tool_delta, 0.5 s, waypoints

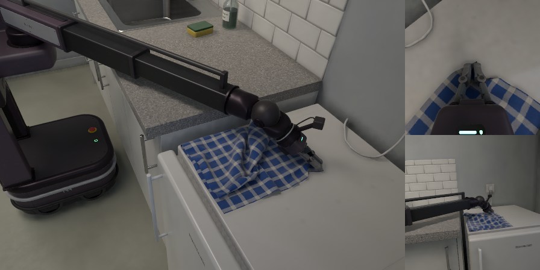R 321 606 579, 75 57 -32, -39 -1 -92, 5. Camera 1473, 2 66 75, 100 -3 0

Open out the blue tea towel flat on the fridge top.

R496500504500500500503
